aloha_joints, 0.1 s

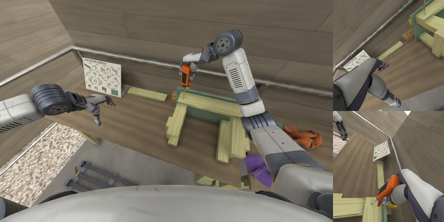R joints 56 23 -27 98 58 -90 -4, 605 -97 454, 7 11 -99, 67 73 13, 38, tips 11 17 128, 20 69 129, -4 69 135, -10 43 56, -22 42 51. L joints 75 83 -81 132 61 -57 42, 450 291 354, 0 0 -100, -97 25 0, 96, tips 15 12 123, 21 -106 124, 4 -107 125, -13 -107 121, -28 -104 102. Torso joints 841. Base. Head 0 52. Camera 126 0 786, 62 0 -79, 0 -100 0
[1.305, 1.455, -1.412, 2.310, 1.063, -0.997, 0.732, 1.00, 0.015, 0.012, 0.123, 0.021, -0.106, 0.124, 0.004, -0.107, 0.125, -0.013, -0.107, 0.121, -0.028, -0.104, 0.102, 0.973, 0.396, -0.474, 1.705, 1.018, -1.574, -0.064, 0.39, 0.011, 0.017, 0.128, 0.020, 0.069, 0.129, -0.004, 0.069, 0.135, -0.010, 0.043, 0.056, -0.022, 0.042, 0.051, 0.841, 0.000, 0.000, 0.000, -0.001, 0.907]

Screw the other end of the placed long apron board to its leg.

[1.305, 1.456, -1.412, 2.311, 1.062, -0.997, 0.733, 0.99, 0.015, 0.013, 0.122, 0.021, -0.106, 0.124, 0.004, -0.107, 0.125, -0.013, -0.107, 0.121, -0.028, -0.105, 0.102, 0.969, 0.397, -0.475, 1.706, 1.016, -1.570, -0.066, 0.23, 0.013, 0.033, 0.127, 0.020, 0.061, 0.127, -0.001, 0.058, 0.133, -0.010, 0.043, 0.056, -0.021, 0.041, 0.051, 0.841, 0.000, 0.000, 0.000, -0.003, 0.907]
